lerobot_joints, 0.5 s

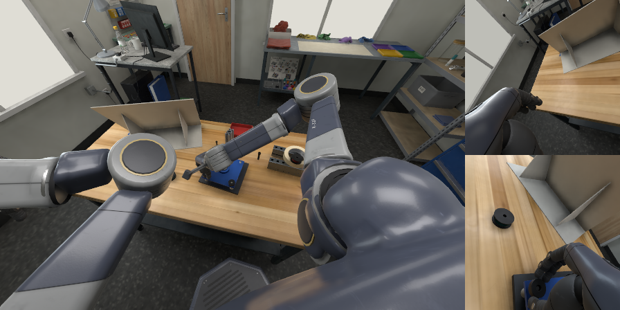R joints 37 93 -122 106 38 -51 91, 492 -129 865, 0 0 -100, 100 10 0, 29, tips 16 23 124, 24 66 125, 7 68 125, -10 42 56, -22 42 50. L joints -38 95 64 111 -69 -99 -66, 467 274 1120, 0 0 -100, -100 -1 0, 96, tips 15 12 123, 21 -106 124, 4 -106 125, -13 -107 122, -28 -104 102. Torso joints 582. Base. Head -30 50. Camera 101 -40 1440, 56 -32 -76, -50 -87 0
{"right_j1.pos": 36.8, "right_j2.pos": 92.6, "right_j3.pos": -121.8, "right_j4.pos": 105.8, "right_j5.pos": 38.5, "right_j6.pos": -50.6, "right_j7.pos": 91.3, "right_grip.pos": 30, "right_thumb_x.pos": 15.8, "right_thumb_y.pos": 23.4, "right_thumb_z.pos": 124.4, "right_index_x.pos": 24.1, "right_index_y.pos": 66.3, "right_index_z.pos": 125.1, "right_middle_x.pos": 6.5, "right_middle_y.pos": 67.5, "right_middle_z.pos": 125.1, "right_ring_x.pos": -9.9, "right_ring_y.pos": 42.2, "right_ring_z.pos": 55.9, "right_little_x.pos": -22.0, "right_little_y.pos": 42.0, "right_little_z.pos": 50.4, "left_j1.pos": -38.0, "left_j2.pos": 95.4, "left_j3.pos": 64.5, "left_j4.pos": 110.5, "left_j5.pos": -68.6, "left_j6.pos": -99.2, "left_j7.pos": -66.1, "left_grip.pos": 100, "left_thumb_x.pos": 15.1, "left_thumb_y.pos": 12.0, "left_thumb_z.pos": 123.1, "left_index_x.pos": 21.1, "left_index_y.pos": -105.7, "left_index_z.pos": 124.2, "left_middle_x.pos": 4.0, "left_middle_y.pos": -106.2, "left_middle_z.pos": 125.3, "left_ring_x.pos": -12.5, "left_ring_y.pos": -106.9, "left_ring_z.pos": 121.5, "left_little_x.pos": -28.1, "left_little_y.pos": -104.4, "left_little_z.pos": 102.2, "t1.pos": 582.4, "forward.pos": 0.0, "left.pos": 0.0, "turn_left.pos": 0.0, "pan.pos": -29.7, "tilt.pos": 49.6}

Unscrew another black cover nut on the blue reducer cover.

{"right_j1.pos": 19.9, "right_j2.pos": 83.0, "right_j3.pos": -110.3, "right_j4.pos": 93.1, "right_j5.pos": 51.9, "right_j6.pos": -93.9, "right_j7.pos": 129.9, "right_grip.pos": 32, "right_thumb_x.pos": 15.8, "right_thumb_y.pos": 23.5, "right_thumb_z.pos": 124.3, "right_index_x.pos": 24.1, "right_index_y.pos": 70.2, "right_index_z.pos": 125.1, "right_middle_x.pos": 6.7, "right_middle_y.pos": 70.6, "right_middle_z.pos": 125.0, "right_ring_x.pos": -9.9, "right_ring_y.pos": 39.2, "right_ring_z.pos": 58.9, "right_little_x.pos": -21.0, "right_little_y.pos": 40.0, "right_little_z.pos": 55.4, "left_j1.pos": -37.9, "left_j2.pos": 95.6, "left_j3.pos": 64.2, "left_j4.pos": 110.4, "left_j5.pos": -68.9, "left_j6.pos": -99.4, "left_j7.pos": -66.0, "left_grip.pos": 100, "left_thumb_x.pos": 15.0, "left_thumb_y.pos": 12.0, "left_thumb_z.pos": 123.1, "left_index_x.pos": 21.1, "left_index_y.pos": -105.7, "left_index_z.pos": 124.2, "left_middle_x.pos": 4.0, "left_middle_y.pos": -106.2, "left_middle_z.pos": 125.3, "left_ring_x.pos": -12.5, "left_ring_y.pos": -106.9, "left_ring_z.pos": 121.5, "left_little_x.pos": -28.2, "left_little_y.pos": -104.4, "left_little_z.pos": 102.2, "t1.pos": 580.5, "forward.pos": -0.1, "left.pos": 0.3, "turn_left.pos": 0.0, "pan.pos": -29.7, "tilt.pos": 49.6}
